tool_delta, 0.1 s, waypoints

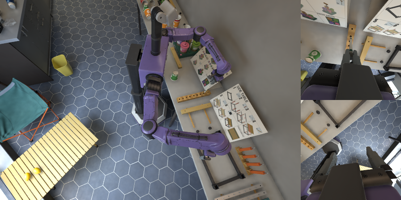R 296 832 70, 0 100 0, -17 0 -99, 94. L 526 1014 620, 1 100 -1, 25 -1 -97, 11. Base. Camera 1264, 0 91 41, 100 0 0

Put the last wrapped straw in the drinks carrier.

R501499500500500499500 L500500493501500500497 B500500500
